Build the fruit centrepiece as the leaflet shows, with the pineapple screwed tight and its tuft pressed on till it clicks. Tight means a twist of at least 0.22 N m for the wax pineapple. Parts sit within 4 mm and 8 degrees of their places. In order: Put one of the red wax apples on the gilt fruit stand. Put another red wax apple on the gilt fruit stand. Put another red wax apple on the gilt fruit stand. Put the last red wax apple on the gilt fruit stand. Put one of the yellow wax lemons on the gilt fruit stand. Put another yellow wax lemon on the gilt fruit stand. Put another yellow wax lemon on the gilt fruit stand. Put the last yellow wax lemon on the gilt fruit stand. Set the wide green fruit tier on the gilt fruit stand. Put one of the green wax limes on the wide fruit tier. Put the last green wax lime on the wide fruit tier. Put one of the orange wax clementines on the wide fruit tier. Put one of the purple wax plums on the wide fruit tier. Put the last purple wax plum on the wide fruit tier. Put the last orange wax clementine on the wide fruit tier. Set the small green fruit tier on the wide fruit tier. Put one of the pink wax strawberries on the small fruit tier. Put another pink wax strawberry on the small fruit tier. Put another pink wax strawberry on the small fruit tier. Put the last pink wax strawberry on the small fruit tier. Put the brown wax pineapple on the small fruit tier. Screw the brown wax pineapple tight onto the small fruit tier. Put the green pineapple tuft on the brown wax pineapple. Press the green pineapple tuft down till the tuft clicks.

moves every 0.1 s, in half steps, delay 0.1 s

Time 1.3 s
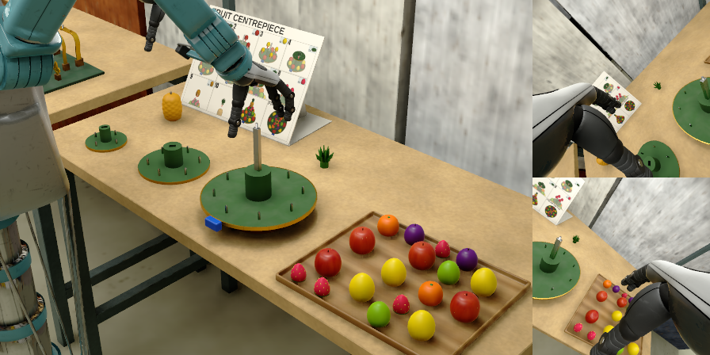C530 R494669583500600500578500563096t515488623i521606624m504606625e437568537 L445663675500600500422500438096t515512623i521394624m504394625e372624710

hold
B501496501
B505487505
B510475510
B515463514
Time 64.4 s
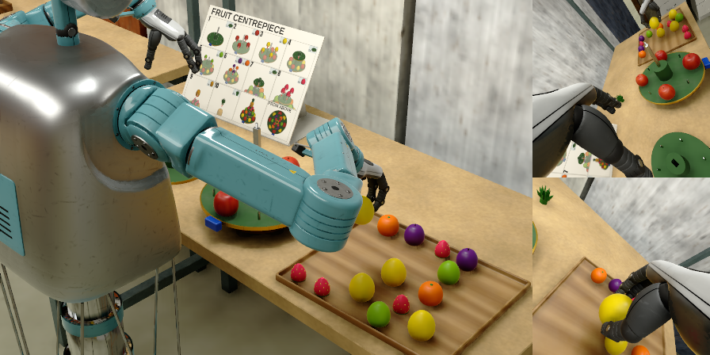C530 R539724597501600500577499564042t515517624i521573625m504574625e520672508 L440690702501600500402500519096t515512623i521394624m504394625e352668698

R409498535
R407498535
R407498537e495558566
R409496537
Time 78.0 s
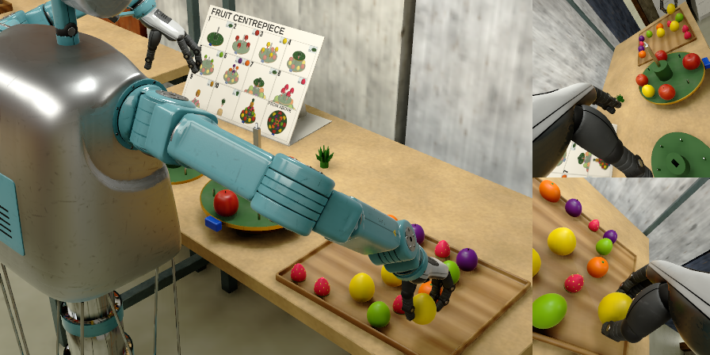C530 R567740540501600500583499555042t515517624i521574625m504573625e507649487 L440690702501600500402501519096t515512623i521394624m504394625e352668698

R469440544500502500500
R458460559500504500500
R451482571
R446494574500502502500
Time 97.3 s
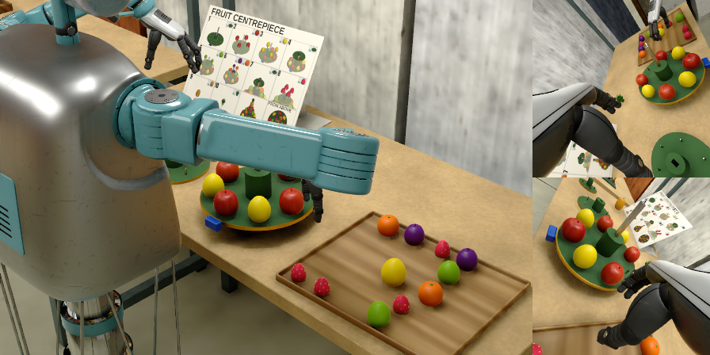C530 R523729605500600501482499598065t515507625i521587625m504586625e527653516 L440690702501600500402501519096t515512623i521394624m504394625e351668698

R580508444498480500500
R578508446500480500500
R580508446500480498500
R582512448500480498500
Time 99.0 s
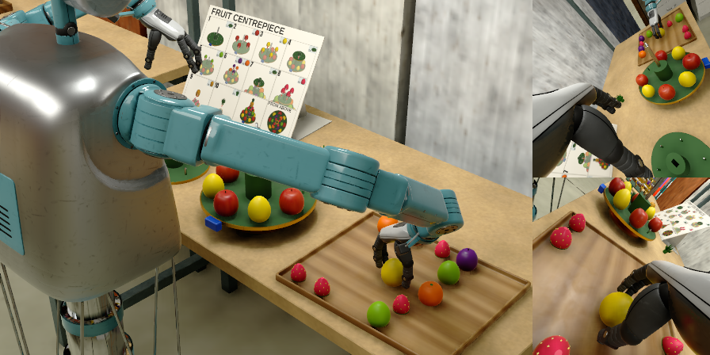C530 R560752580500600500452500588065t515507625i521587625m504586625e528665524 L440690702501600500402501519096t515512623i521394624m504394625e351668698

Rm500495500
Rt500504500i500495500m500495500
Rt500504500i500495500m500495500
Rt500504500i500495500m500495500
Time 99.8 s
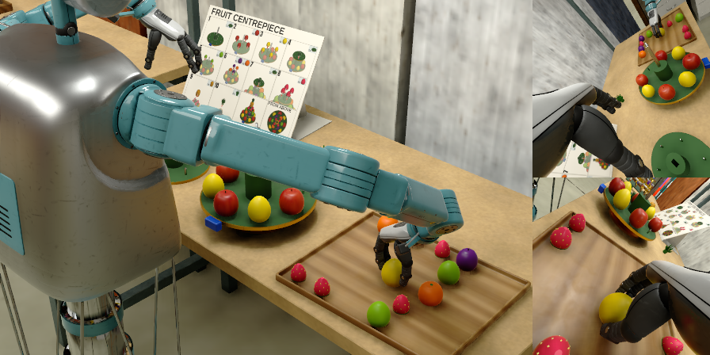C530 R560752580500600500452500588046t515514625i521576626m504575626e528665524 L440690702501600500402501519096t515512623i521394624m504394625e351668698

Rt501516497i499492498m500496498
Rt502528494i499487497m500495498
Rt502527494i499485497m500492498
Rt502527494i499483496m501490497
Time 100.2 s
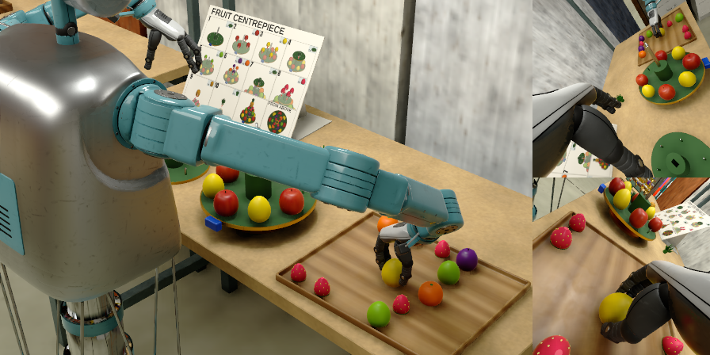C530 R560752579500600500452500588043t515516624i521575625m504575625e528665524 L440690702501600500402501519096t515512623i521394624m504394625e351668698

Ri499482496
hold
hold
R500484500
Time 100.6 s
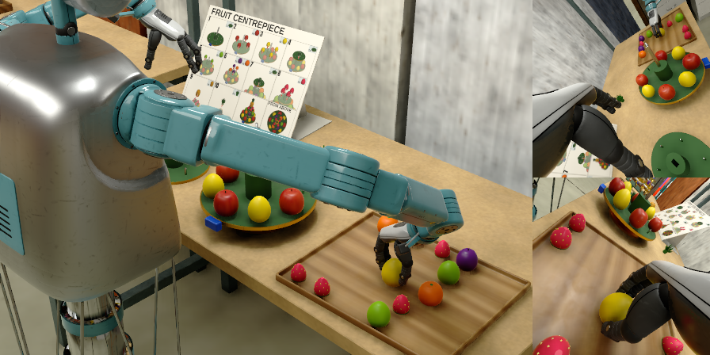C530 R560752580500600500452500588043t515517624i521574625m504574625e528665524 L440690702501600500402501519096t515512623i521394624m504394625e351668698

R498466500
R498450500
R498440502500498500500e499466480
R495430510500494500500
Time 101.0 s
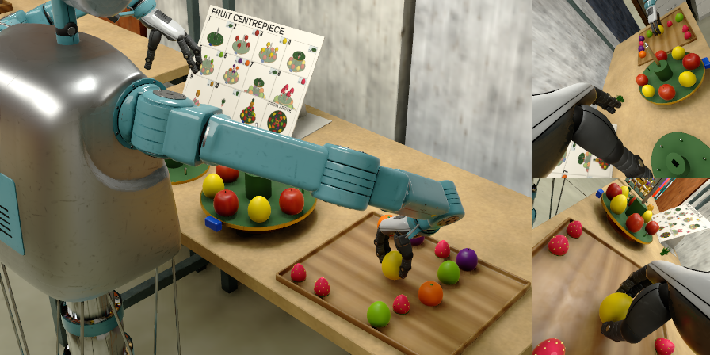C530 R559746579500600500452500588042t515517624i521574625m504574625e528662521 L440690702501600500402501519096t515512623i521394624m504394625e351668698

R488428521500486500500
R475438540500482502500
R464454559500478502500
R455474573500478500500
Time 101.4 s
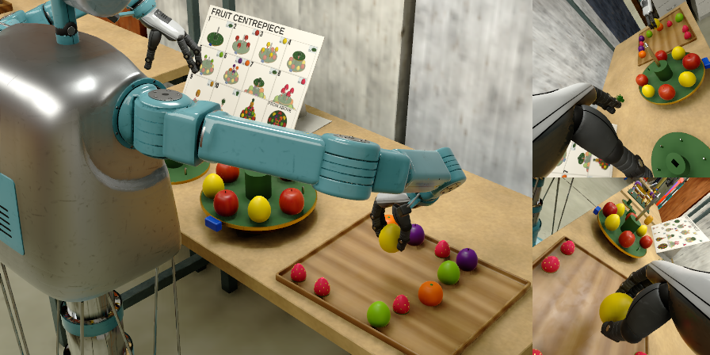C530 R556731586500600500443500582042t515517624i521574625m504574625e529656521 L440690702501600500402501519096t515512623i521394624m504394625e351667698

R452486577500478500500e512494549
R450494577500478500500e514494557
R450494579500478500500
R448496576500478502500
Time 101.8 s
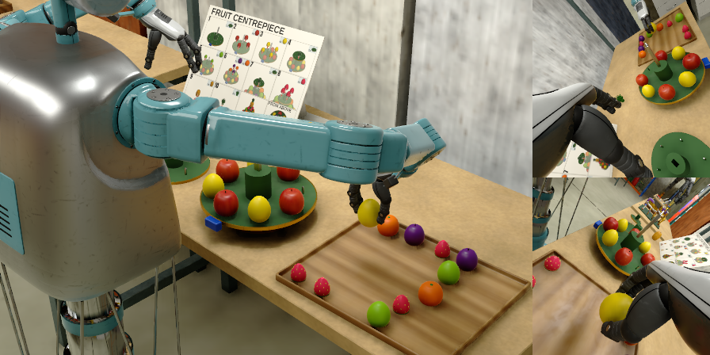C530 R546728602500600500430500572042t515517624i521574625m504574625e531655533 L440691702501600500402500519096t515512623i521394624m504394625e352668698

R448494576502478502500
R448496574502478500500
R450496577500478500500e499498574
R450496579500478500500e494498582
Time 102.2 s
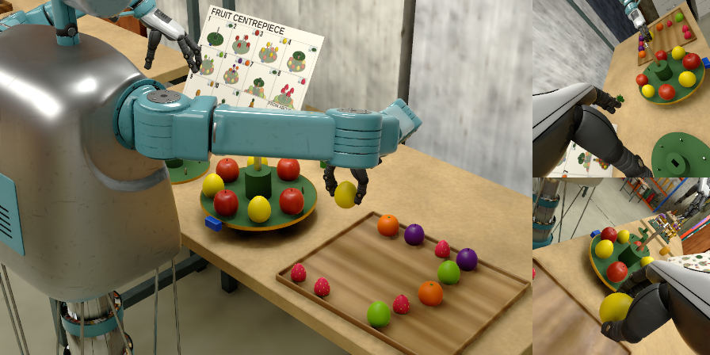C530 R535727618500600500420500560042t515517624i521574625m504574625e532656547 L440690702501600501402500519096t515512623i521394624m504394625e352668698

R450496581500478500500e488502583
R450498579502478500500e484506585
R452500577502478500500
R455502573500480498500
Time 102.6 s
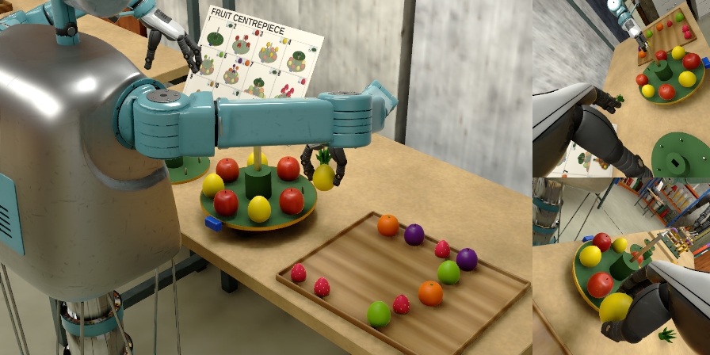C530 R526727633500600500412499547042t515517624i521574625m504574625e530656561 L440690702501600501402500519096t515512623i521394624m504394625e352668698

R457508567500484498500
R466520550500490500500
R480532533
R493534518
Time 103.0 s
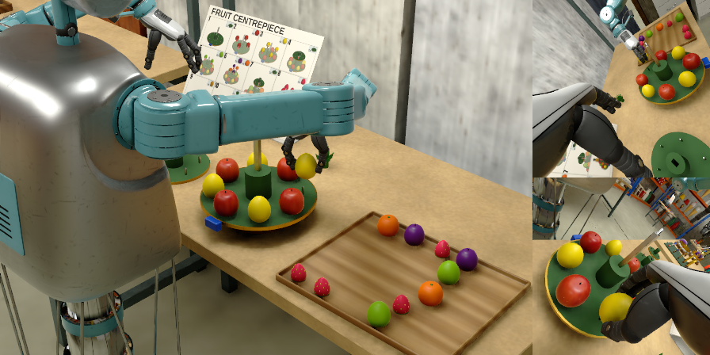C530 R517729647500600500407500537042t515517624i521574625m504574625e524660577 L440690702501600500402500519096t515512623i521394624m504394625e352668698

R500530506
R500518500
R500506500
hold
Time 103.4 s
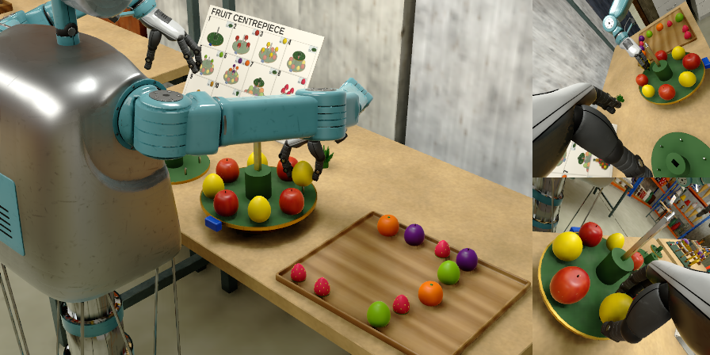C530 R516735649500600500407500536042t515517624i521574625m504574625e522664580 L440690702501600500402501519096t515512623i521394624m504394625e352668698

hold
R500502500
R502504500
R500508500
R498510500
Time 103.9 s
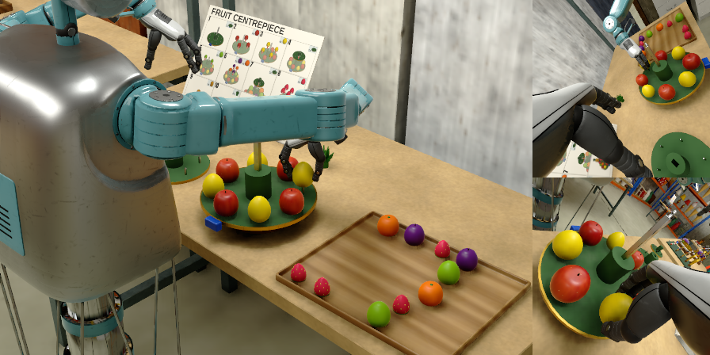C530 R517735649500600500407500537042t515517624i521574625m504574625e521664580 L440690702501600500402501519096t515512623i521394624m504394625e352668698

R498512498
R500514498
R500516500
R500516502e493504510
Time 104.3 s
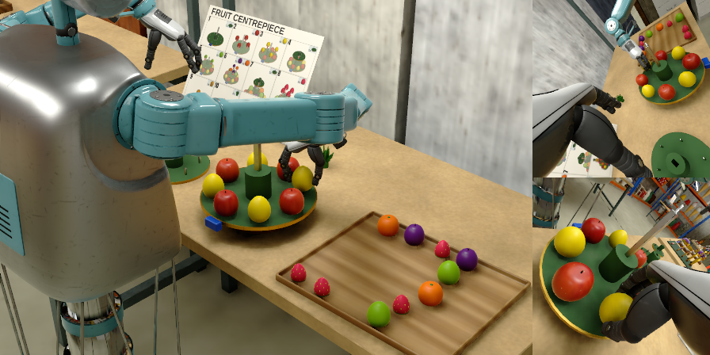C530 R516739649500600500407500536042t515517624i521574625m504574625e521666581 L440690702501600500402501519096t515512623i521394624m504394625e352668698

R500516502
R500514500
R500510500
hold
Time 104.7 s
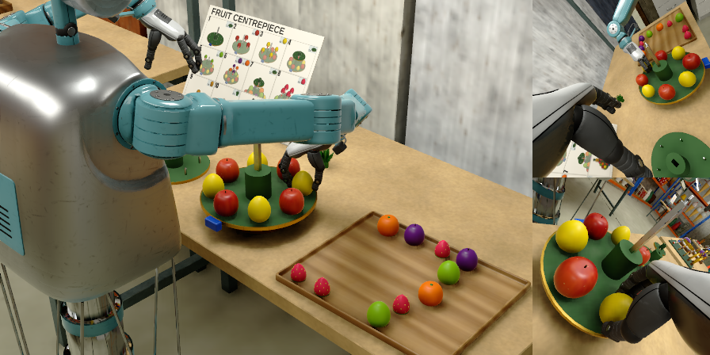C530 R516741649500600500407500536042t515517624i521574625m504574625e520667582 L440690702501600500402501519096t515512623i521394624m504394625e351668698

R500502500
hold
Rt501520496i500487498m500493499
Rt500507499i500496499m500498499
Rt500499500i500501500m500501500
Rt500499500i499501500m500501500
Rt500498500i500502500m500502500
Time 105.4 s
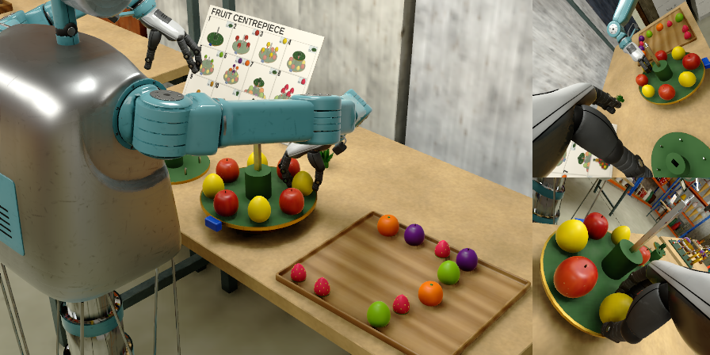C530 R516741649500600500407500536044t515516624i521575625m504575625e520667582 L440690702501600500402501519096t515512623i521394624m504394625e351668698

Rt500498500i500502500m500502500
Rt500495500i500506500m500506500
Rt500493500i500509500m500509500
R500500500t500495500
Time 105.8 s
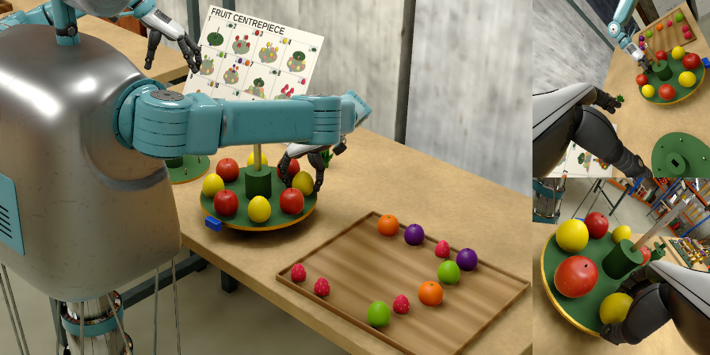C530 R516742649500600500407500536050t515513624i521578625m504578625e520667582 L440690702501600500402501519096t515512623i521394624m504394625e351668698

hold
hold
hold
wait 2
R500482500 L500512500500496500500t500495501i500505501m500506500
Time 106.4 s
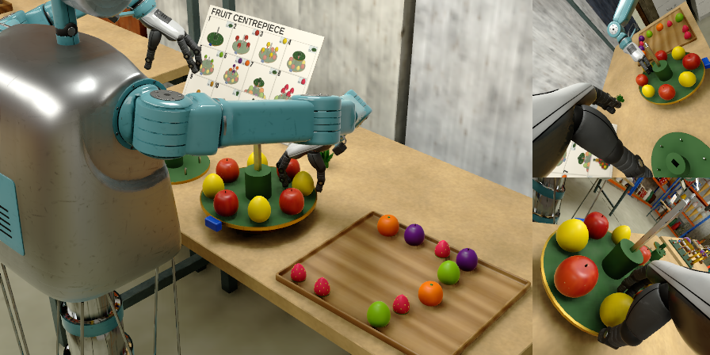C530 R516742649500600500407500536063t515508624i521586625m504586625e520667582 L440690702501600500402501519096t515512623i521394624m504394625e352668698

R500460498 L500524502500490500500t500489501i500511501m500511500
R502442494 L498532502500486500500t500489501i500512501m500512500
R503434488500502500500 L496536504500484500500t500489500i500511500m500512500
R513438465500512500500e534452444 L496538504500482500500t500489501i500505501m500503500
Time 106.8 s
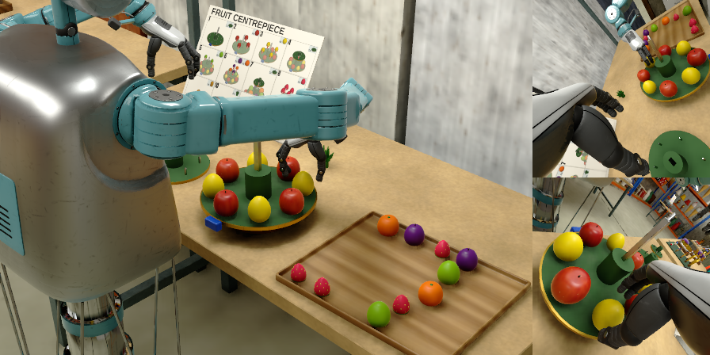C530 R517731648500600500407500537063t515508624i521586625m504586625e523661578 L440696703500600500401500510078t515500624i521407626m504406625e349669697

R520450441500522500500e542452415 L496540504500482500500t500499500i500501500m500501500
R526472422500528502500 L496542502500480500500t500495500i500502500m500502500
R526492414500528502500 L496546502500480500500t501483499i500512500m500508500
R529500412500528502500 L496544506502480500500t500500499i500499500m500502500
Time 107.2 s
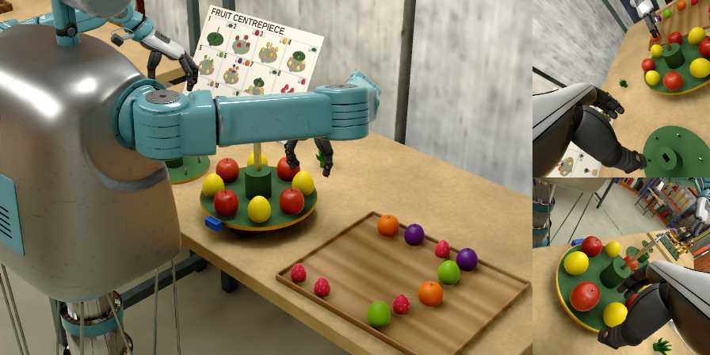C530 R522724633500600501415500553063t515508624i521586625m504586625e531654557 L439705703500600500400500496065t515492625i521412626m504410625e345672695

R529504412500528500500e511488399 L496546506500480500500t500504500i500498500
R528508414500530500500e503488402 L496546504500480500500i500495499m500498500
R530508414500530500500 L494546504500480500500
R531508412498528502500 L496544502500480500500
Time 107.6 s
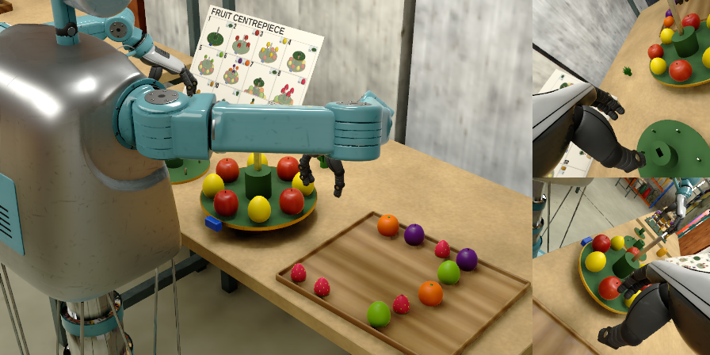C530 R527725617501600501427500568063t515508624i521586625m504586625e532652540 L438714704500600500401500483069t515495625i521411626m504411625e343674693

R529508412498528502500 L498544502500480500500
R529508412500528500500 L498544500502480500500
R529506412500528500500 L496544502502480500500
R531504410500528500500 L498544502500480500500
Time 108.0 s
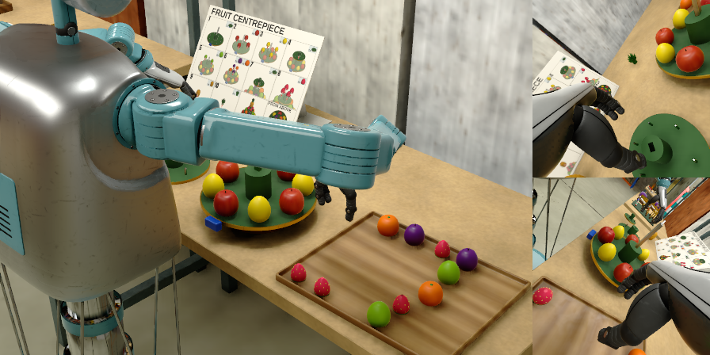C530 R533727598500600501443500582063t515508624i521586625m504586625e528652520 L438723705500600501405500469069t515496625i521411625m504411625e342677692

R531506412500530500500 L498544502500480500500
R531506412498530500500 L498546502500480500500e504518494
R529506412498528500500 L500544500500482500500e504518494
R529508412500528502500 L500542500500488500500
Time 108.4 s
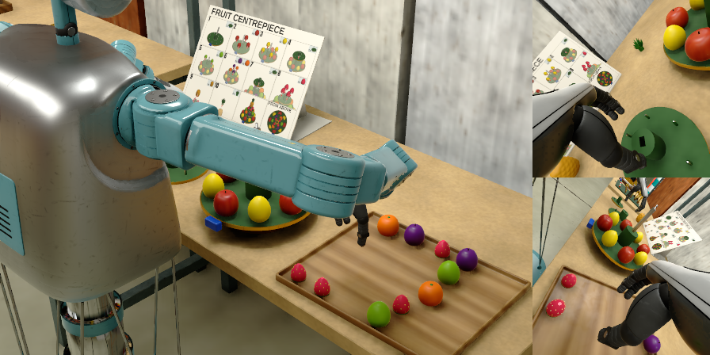C530 R539728579501600500462500592063t515508624i521586625m504586625e520653502 L437733705500600500411500455069t515496625i521411625m504411625e342681690

R530512414500528502500 L500540500
R528516416500528500500 L500540500
R526518422500526500500 L500536500
R519520431498522500500e466506467 L500530500e500506496
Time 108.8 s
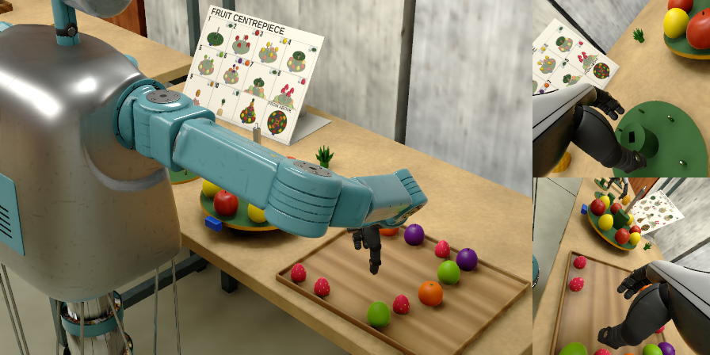C530 R544730561500600501482499598063t515508624i521586625m504586625e510652491 L437741705500600500412500452069t515496625i521411625m504411625e343685688

R518518443498518500500 L500526500e502508496
R515516457500512500500 L500520502
R510514467500506500500 L498516500
R505506482 L498508500
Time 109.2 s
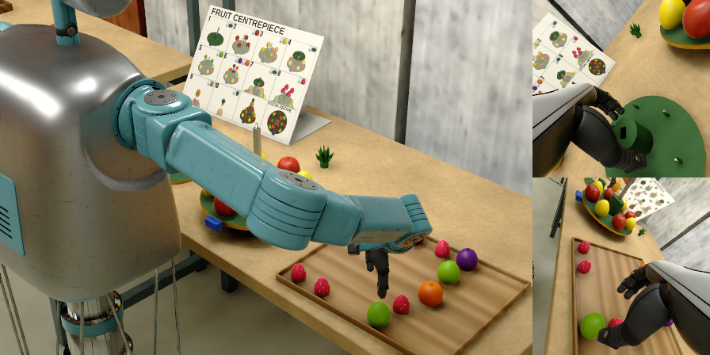C530 R548734550500600501493499600063t515508624i521586625m504586625e505654485 L437746705500600500412500452069t515496625i521411625m504411625e344687687

hold
hold
hold
Lt500496500i500506500m500505500
hold
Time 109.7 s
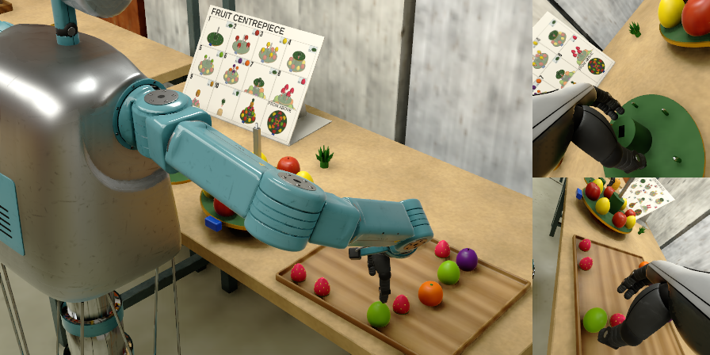C530 R548734548500600500493500600063t515508624i521586625m504586625e504654485 L437747705500600500412500452069t515496625i521411625m504411625e344687687

Li500506500m500505500
Lt500496500i500505500m500505500
Li500505500m500505500
Lt500497500i500505500m500505500
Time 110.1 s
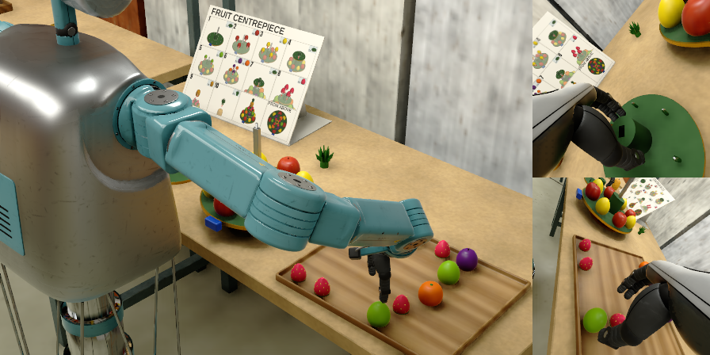C530 R548734548500600500493500600063t515508624i521586625m504586625e504654485 L437747705500600500412500452056t516490625i521420625m504418625e344687687

Lt500496500i500505500m500505500
Li500505500m500505500
Lt500496500i500505500m500505500
Lt500496500i500505500m500505500
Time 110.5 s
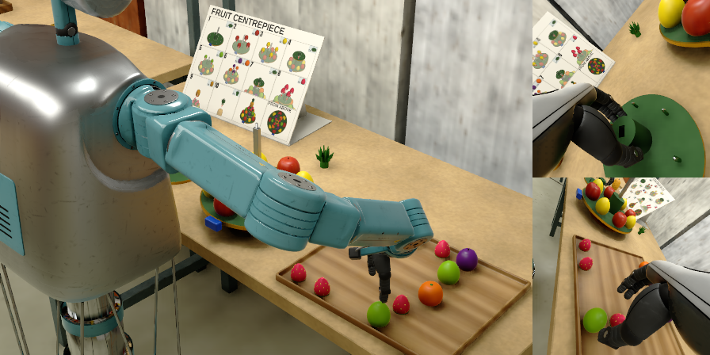C530 R548734548500600500493500600063t515508624i521586625m504586625e504654485 L437747705500600500412500452048t516487625i521425625m504424625e344687687

Lt500496500i500499500m500505500
L500500500t499500500m500505500
Lt500494499i500504499m500502499
Lt501481497i500513498m500506498
Lt502469492i499520495m500509496
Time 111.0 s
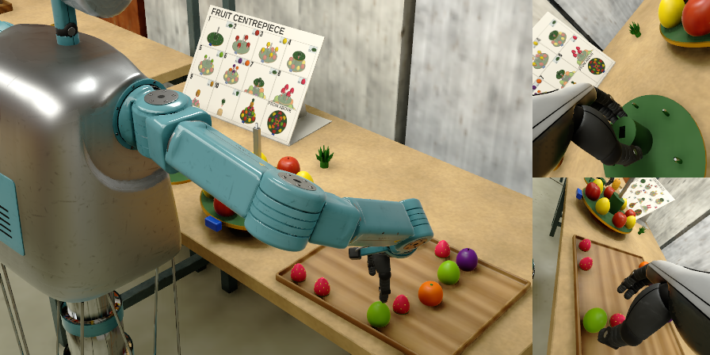C530 R548734548500600500493500600063t515508624i521586625m504586625e504654485 L437747705500600500412500452044t515486625i521425625m504427626e344687687

Lt503467491i499520495m500511497
Lt503466490i499521494m500512496
L500494500
L500484500i499522494
L500468500
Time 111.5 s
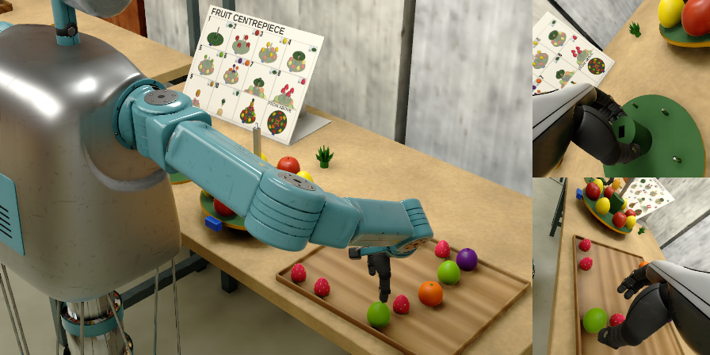C530 R548734548500600500493500600063t515508624i521586625m504586625e504654485 L437747705500600500412500452040t516483624i521428625m503427625e344687687

L500452500
L500438502500502500500
L500428504
L502420498500508500500
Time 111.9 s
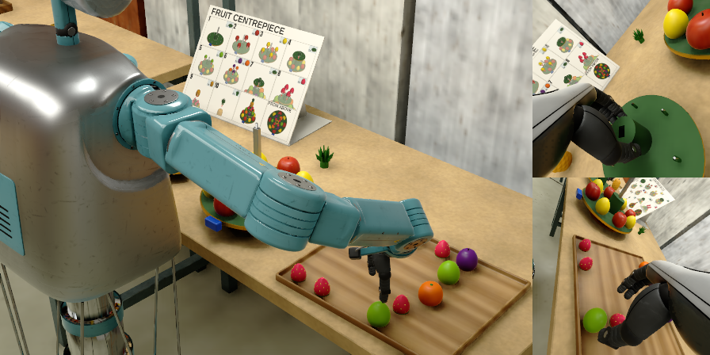C530 R548734548500600500493500600063t515508624i521586625m504586625e504654485 L437736705500600500412500453040t516482624i520427625m503427625e342682689

L509412489500516500500
L518408479500520500500
L526410474500520500500
L534416468500522500500t502468491
